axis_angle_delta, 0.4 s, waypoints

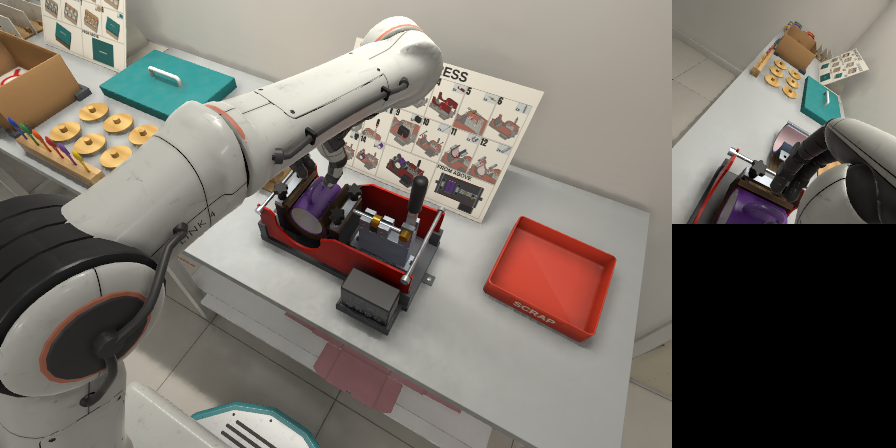R 627 56 207, 0 0 -100, 13 99 0, 34, tips 22 38 176, 33 92 178, 9 93 177, -14 57 93, -30 56 84. Base. Camera 223 -234 730, 50 31 -81, 51 -86 -2

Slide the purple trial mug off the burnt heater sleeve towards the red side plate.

position: 0.8 0.8 -0.3; rotation: 0.09 -0.02 1.00 4.7; gripper: 2.0; thumb: 0.0 0.3 0.0; index: 0.0 0.1 0.0; middle: 0.0 -0.1 0.1; ring: 0.0 -0.1 0.1; little: 0.0 -0.1 0.1
base: 0.0 0.0 0.0
